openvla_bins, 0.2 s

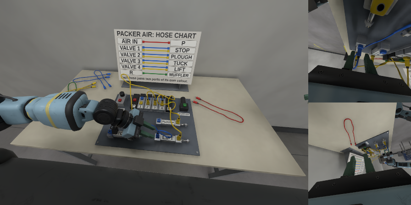R 551 -8 360, -67 19 72, -43 69 -58, 25. L -10 131 457, 75 48 45, 10 -76 64, 28. Base. Head 5 50. Camera 522, 0 -64 -76

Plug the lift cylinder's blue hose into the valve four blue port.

128 128 128 128 128 128 58 104 112 113 128 128 128 66 128 128 128 128 128
